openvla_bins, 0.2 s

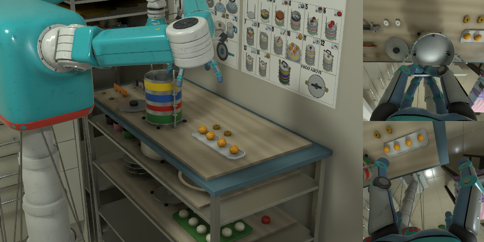R 36 -127 1474, 2 92 39, -50 35 -79, 126, tips 0 -83 117, 83 0 117, 0 83 117, -83 0 117. L -85 -240 1817, 1 92 39, 97 8 -21, 3, tips 0 8 122, 9 0 121, 0 -8 122, -8 0 122. Base. Camera 750, -2 -92 -39

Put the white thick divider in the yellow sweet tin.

128 128 128 128 128 128 255 128 128 128 128 128 128 128 128 128 128 128 128 132 142 129 128 128 128 0 128 128 128 128 128 128 128 128 128 128 128 128 128 128 128
